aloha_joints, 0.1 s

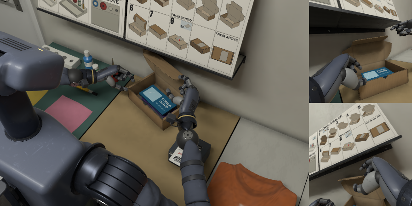R joints 11 36 -29 110 125 6 -31, 571 -109 247, 49 85 -19, 78 -33 53, 31, tips 15 15 125, 15 79 125, 6 43 74, -10 40 66, -21 39 59. L joints 56 50 -90 87 55 16 42, 595 117 113, 25 -70 -66, -78 25 -57, 18, tips 15 -24 124, 15 -70 125, 7 -43 75, -10 -40 66, -22 -40 59. Torso joints 748. Base. Camera -189 -482 1135, 56 34 -76, 50 -87 -2
[0.980, 0.869, -1.576, 1.526, 0.953, 0.277, 0.729, 0.18, 0.015, -0.024, 0.124, 0.015, -0.070, 0.125, 0.007, -0.043, 0.075, -0.010, -0.040, 0.066, -0.022, -0.040, 0.059, 0.193, 0.633, -0.508, 1.912, 2.179, 0.107, -0.547, 0.33, 0.015, 0.015, 0.125, 0.015, 0.079, 0.125, 0.006, 0.043, 0.074, -0.010, 0.040, 0.066, -0.021, 0.039, 0.059, 0.748, 0.000, 0.000, 0.000]

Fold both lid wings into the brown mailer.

[1.007, 0.876, -1.577, 1.558, 0.919, 0.172, 0.668, 0.25, 0.015, -0.020, 0.124, 0.015, -0.074, 0.125, 0.007, -0.043, 0.074, -0.010, -0.040, 0.066, -0.021, -0.039, 0.060, 0.178, 0.646, -0.508, 1.930, 2.231, 0.155, -0.574, 0.38, 0.015, 0.011, 0.125, 0.015, 0.083, 0.125, 0.006, 0.043, 0.074, -0.010, 0.040, 0.066, -0.021, 0.040, 0.059, 0.748, 0.000, 0.000, 0.000]
